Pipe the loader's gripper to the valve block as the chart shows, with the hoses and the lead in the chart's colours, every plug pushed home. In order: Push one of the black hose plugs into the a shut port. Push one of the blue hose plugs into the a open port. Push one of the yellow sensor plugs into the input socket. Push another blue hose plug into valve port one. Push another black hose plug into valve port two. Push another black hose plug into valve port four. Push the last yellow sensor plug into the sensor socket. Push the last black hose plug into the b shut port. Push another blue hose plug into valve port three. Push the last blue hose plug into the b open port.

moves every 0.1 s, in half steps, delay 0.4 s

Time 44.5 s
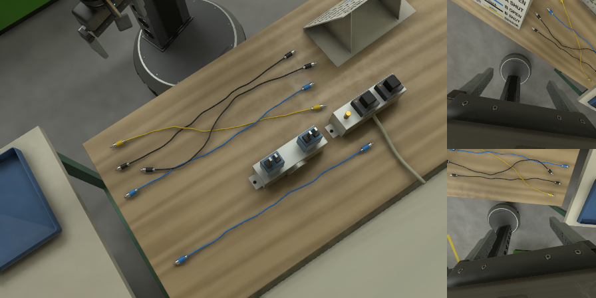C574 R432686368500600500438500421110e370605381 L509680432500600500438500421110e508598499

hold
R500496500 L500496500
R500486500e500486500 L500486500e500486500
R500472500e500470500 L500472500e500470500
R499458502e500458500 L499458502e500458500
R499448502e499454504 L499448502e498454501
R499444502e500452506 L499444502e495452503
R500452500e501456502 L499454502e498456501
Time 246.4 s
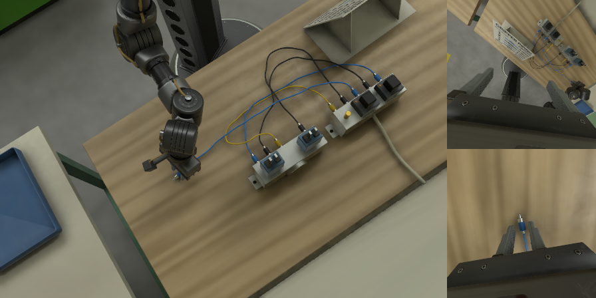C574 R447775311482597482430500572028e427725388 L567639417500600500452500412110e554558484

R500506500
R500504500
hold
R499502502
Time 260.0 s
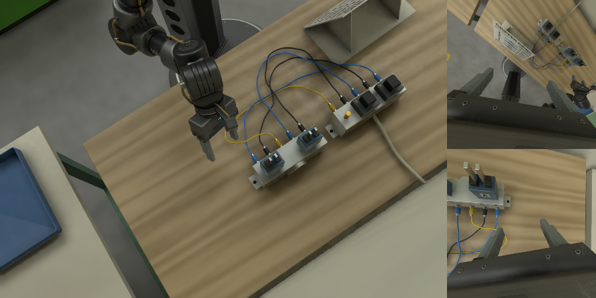C574 R479742319513588454436472428081e424726394 L566639417500600500452500412110e554558484

R454498472497498514500
R467498481497498510500
R483498489
hold
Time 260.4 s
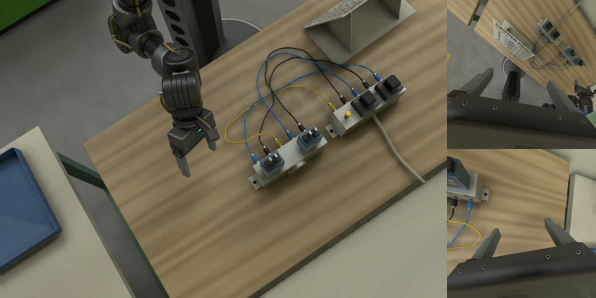C574 R465742311505587451445462426098e423725395 L566639417500600500452500412110e554558484

R500500500
hold
hold
hold
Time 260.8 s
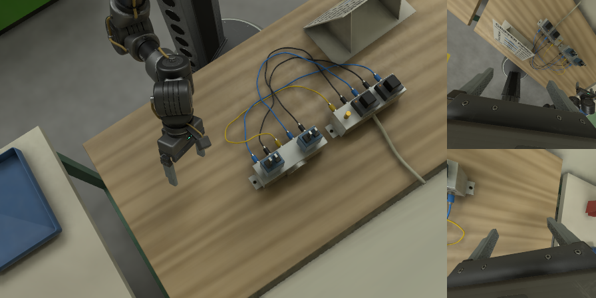C574 R459742307501587450448458426100e422725393 L566639417500600500452500412110e554558484

hold
hold
hold
hold
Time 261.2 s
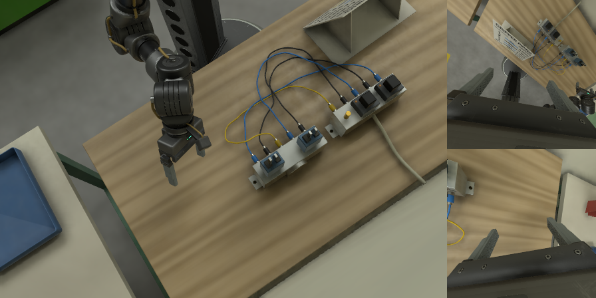C574 R459742307501587450448458426100e421725393 L566639417500600500452500412110e554558484

hold
hold
hold
hold
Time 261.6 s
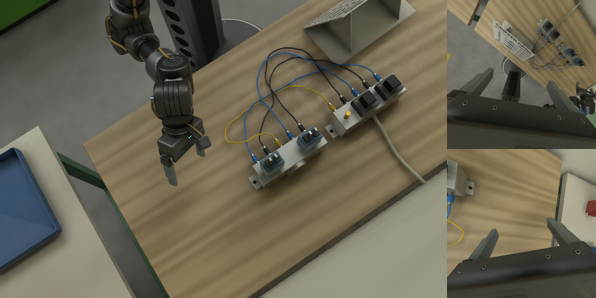C574 R459742307501587450448458426100e421725393 L566639417500600500452500412110e554558484

done
